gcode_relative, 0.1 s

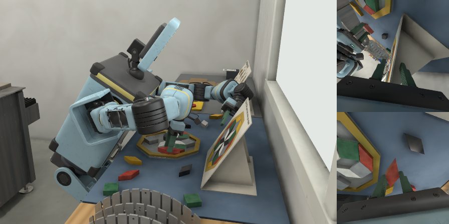R 320 -181 928, -22 -11 -97, 43 -90 1, 33. L 548 -54 989, -29 -82 -50, 87 0 -50, 38. Base. Camera 534 -1294 1464, -18 93 -32, 98 19 1

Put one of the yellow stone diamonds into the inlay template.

T1 G91 G1 X-13.3 Y15.1 Z0.9 A0.3 B-0.2 C-4.2 S0.0
T2 G91 G1 X0.0 Y0.0 Z0.0 A0.0 B0.0 C0.0 S39.6
